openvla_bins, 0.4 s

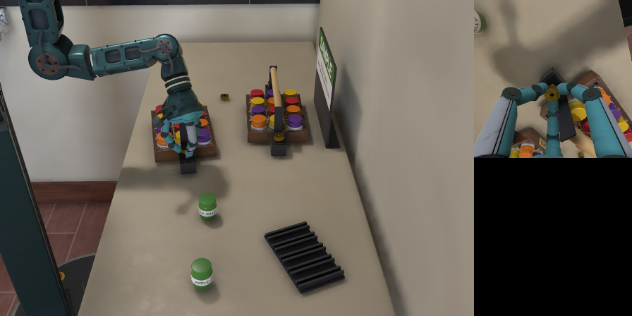R -127 -27 1268, 1 81 58, -47 -51 72, 18, tips 0 -18 153, 14 8 151, -15 9 152. Base. Camera 1632, -1 -81 -59

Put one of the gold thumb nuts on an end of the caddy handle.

128 134 132 128 128 127 38 128 128 128 128 128 128 127 128 129 128 128 128
